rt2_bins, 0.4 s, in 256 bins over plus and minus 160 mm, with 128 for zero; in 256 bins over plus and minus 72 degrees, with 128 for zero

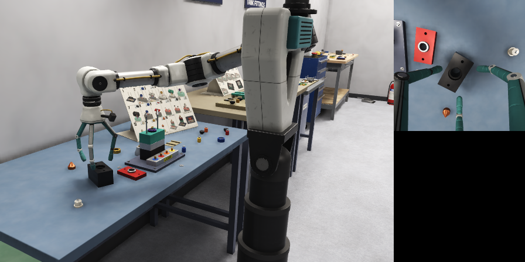R 631 -3 81, 0 -1 -100, 41 91 -1, 91, tips 0 -52 200, 45 26 200, -45 26 200. Base. Camera -237 823 548, 47 -84 -29, -87 -49 3

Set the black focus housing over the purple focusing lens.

0 128 128 111 128 128 128 121 128 128 128 128 128 128 128 128 128 128 128 128
